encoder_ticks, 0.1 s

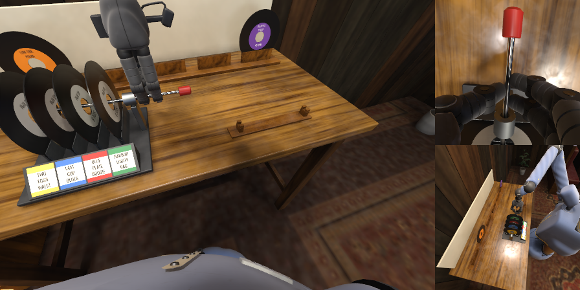R joints 143 2 -99 113 -58 45 3, 455 219 893, 0 0 -100, -89 -46 0, 1, tips 0 -13 176, 15 11 178, -15 11 178. Torso joints 306. Base. Head 8 50. Camera 130 10 1117, 64 9 -77, 14 -99 0
3670,2076,925,3338,1382,2556,2081,1,0,-13,176,15,11,178,-15,11,178,306,0,0,2048,2140,2616

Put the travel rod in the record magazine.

3670,2075,925,3338,1382,2556,2081,0,0,-14,176,15,11,178,-15,11,178,306,0,0,2048,2140,2615
